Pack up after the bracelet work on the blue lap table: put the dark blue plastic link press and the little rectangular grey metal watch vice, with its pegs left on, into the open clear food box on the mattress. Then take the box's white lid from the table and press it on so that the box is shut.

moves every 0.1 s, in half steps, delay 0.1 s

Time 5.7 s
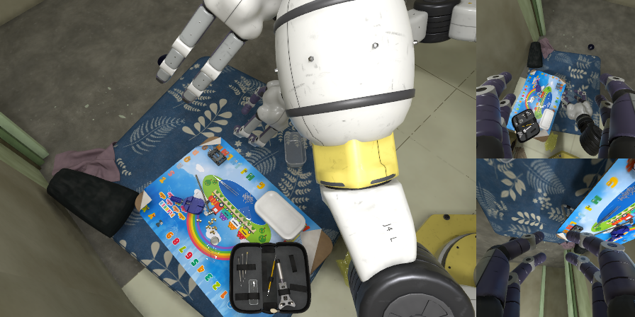C562 R485738406446582518468500405050t529462735i529537734m471537734r471463735e625689459 L472620377449582526547501588202t529617735i529383735m471383735r471617735e538617261

Re485528507 Le500516512
Re485528507 L502498499e502514511
Re484530505 Le502514511
Re484530505 L500498500e502514511
R500500500e483530506 Le500514512
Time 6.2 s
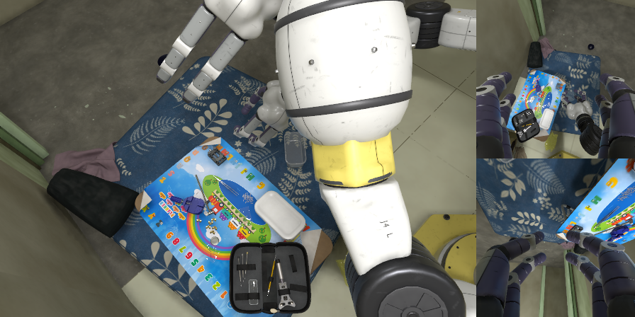C562 R485738406445582518468500405050t529462735i529537734m471537734r471463735e623695461 L472620377449582526547501588202t529617735i529383735m471383735r471617735e538620263

Re483528506 Le500516512
Re483528506 Le502516511
Re482528504 Le502514511
Re482530504 Le502514511
Re480530505 Le502516511
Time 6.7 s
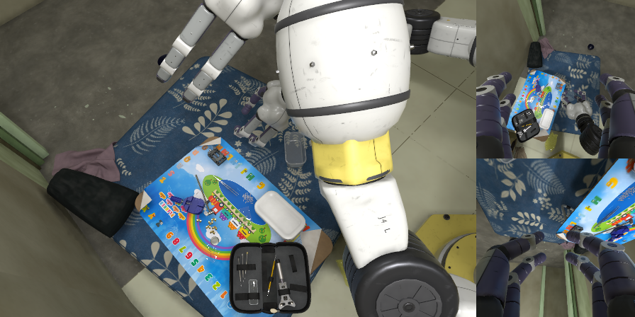C562 R485738406445582518468500405050t529462735i529537734m471537734r471463735e618704463 L472620377450582526547501588202t529617735i529383735m471383735r471617735e539624267

Re479530504 Le502516511
Re479530504 Le502514511
Re479530504 Le502512511
Re479530504 Le503514512
Re479530504 Le503516512
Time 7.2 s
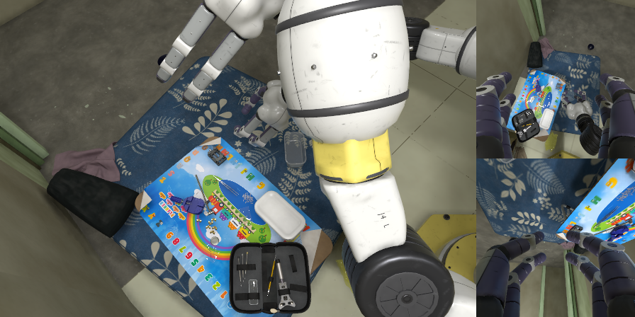C562 R485738406445582518468499405050t529462735i529537734m471537734r471463735e613712464 L472620377450582526547501588202t529617735i529383735m471383735r471617735e540628270

Re478528502 L500502500e502514511
R499500498e478528502 Le504514510
Re478528502 L500502500e504514510
Re476528503 Le505514511
R499502503e476528503 Le507512512
